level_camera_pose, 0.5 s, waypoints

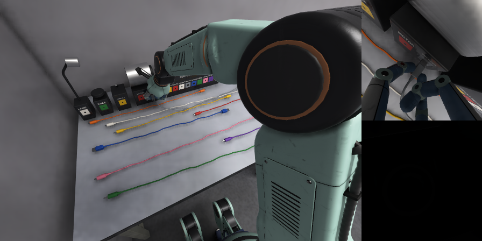R -123 410 522, -35 82 45, 78 0 62, 18, tips 0 -21 147, -18 -10 95, -8 5 145. Base. Camera 466, 0 75 67, 100 0 0
R469602380465582545578500562018t500500500i500500500m500500500 B500500500

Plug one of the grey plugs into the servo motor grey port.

R468603382465582545579500562003t500503499m503496497
